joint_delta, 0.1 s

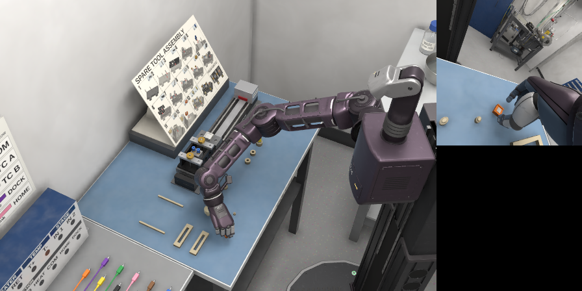R joints 67 23 -95 61 120 -64 -94, 484 -33 882, -1 3 -100, -45 89 3, 16, tips 13 19 104, 13 59 105, 5 37 62, -9 34 56, -18 33 50. Torso joints 769. Base. Camera 531 916 2391, -2 -66 -75, -100 5 -2

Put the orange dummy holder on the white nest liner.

R481488503470496504487501t500500500i500500500m500500500r500500500l500500500 T508 B500500500
